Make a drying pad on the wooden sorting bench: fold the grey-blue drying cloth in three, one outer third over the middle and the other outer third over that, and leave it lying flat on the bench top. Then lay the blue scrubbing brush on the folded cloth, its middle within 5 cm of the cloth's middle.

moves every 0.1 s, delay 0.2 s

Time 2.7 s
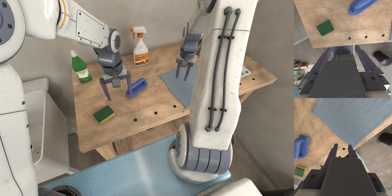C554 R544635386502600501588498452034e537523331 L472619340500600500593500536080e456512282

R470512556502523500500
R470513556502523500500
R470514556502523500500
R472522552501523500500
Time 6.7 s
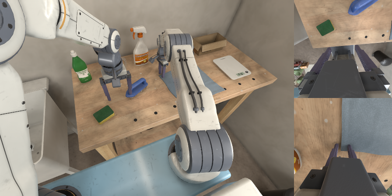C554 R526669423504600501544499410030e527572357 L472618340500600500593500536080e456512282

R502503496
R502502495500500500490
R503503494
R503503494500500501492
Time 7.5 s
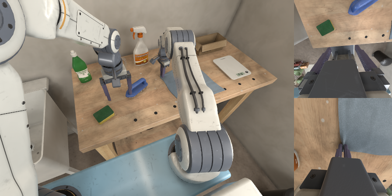C554 R527669421503600502545500410006e528568356 L472619340500600500593500536080e456512282

hold
hold
hold
hold
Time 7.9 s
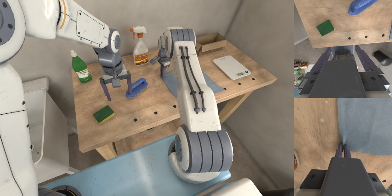C554 R527669421503600502545500410006e528568356 L472619340500600500593500536080e456512282

hold
hold
hold
hold
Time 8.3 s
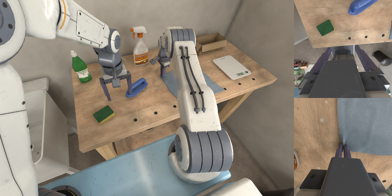C554 R527669421503600502545500410006e528568356 L472619340500600500593500536080e456512282

hold
hold
hold
R501505498
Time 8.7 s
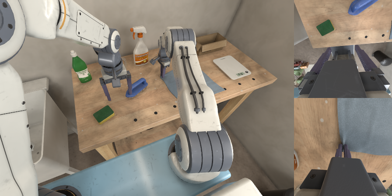C554 R527669421503600502545500410006e528568356 L472619340500600500593500536080e456512282

hold
R501504498
hold
hold
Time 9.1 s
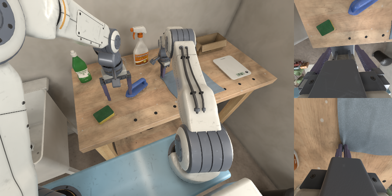C554 R527669421503600502545500410006e528568356 L472618340500600500593500536080e456512282

hold
hold
hold
hold
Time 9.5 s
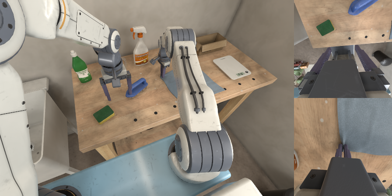C554 R527669421503600502545500410006e528568356 L472618340500600500593500536080e456512282

hold
hold
R500505498
hold
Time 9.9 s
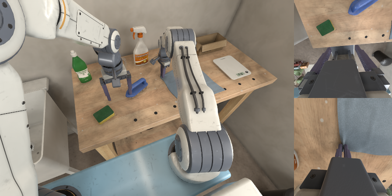C554 R527669421503600502545500410006e528568356 L472618340500600500593500536080e456512282

R500504498
hold
hold
hold
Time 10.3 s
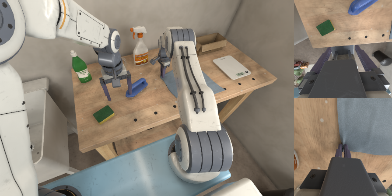C554 R527669421503600502545500410006e528568356 L472619340500600500593500536080e456512282

hold
hold
hold
hold
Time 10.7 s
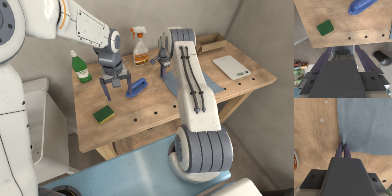C554 R527669421503600502545500410006e528568356 L472618340500600500593500536080e456512282

hold
hold
hold
hold
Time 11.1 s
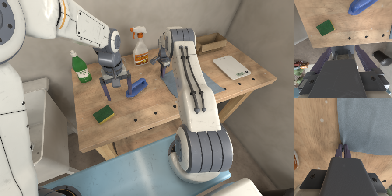C554 R527669421503600502545500410006e528568356 L472618340500600500593500536080e456512282

hold
hold
hold
hold
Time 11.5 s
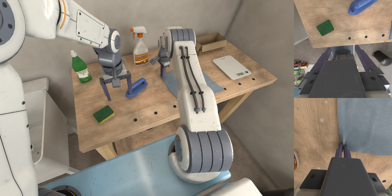C554 R527669421503600502545500410006e528568356 L472618340500600500593500536080e456512282

hold
hold
hold
hold
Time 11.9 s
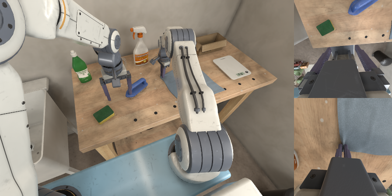C554 R527669421503600502545500410006e528568356 L472618340500600500593500536080e456512282

hold
hold
hold
hold
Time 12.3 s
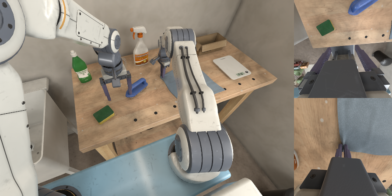C554 R527669421503600502545500410006e528568356 L472618340500600500593500536080e456512282

hold
R503492493
R506480487499500501500
R511467478
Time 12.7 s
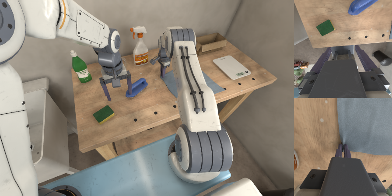C554 R527669420503600502545500410006e528567356 L472619340500600500593500536080e456512282

R515461470
R519465461499500501500
R522472454
R524484450498500501500
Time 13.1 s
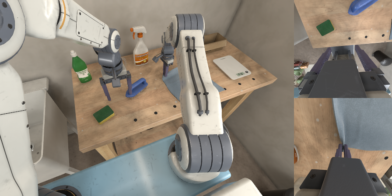C554 R532657411502600502545500410006e531550351 L472618340500600500593500536080e456512282

R525496449
R523509453499500501500
R520519459499500501500
R515525469499500501500
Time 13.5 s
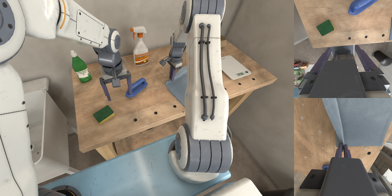C554 R540654394501600500545500410006e536538344 L472618340500600500593500536080e456512282

R510527478
R505520488
R502510494
hold
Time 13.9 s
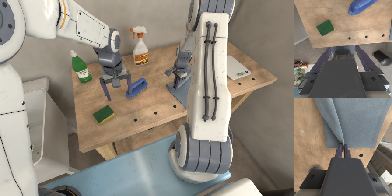C554 R544663386500600500545500410006e539539344 L472618340500600500593500536080e456512282

hold
hold
R501499499500500500524
R501497498
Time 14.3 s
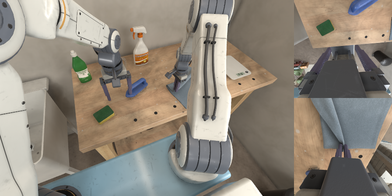C554 R544663385500600500545500410006e539539344 L472618340500600500593500536080e456512282

R502489498
R503480501
R510476514503496498500
R518477530505491495500
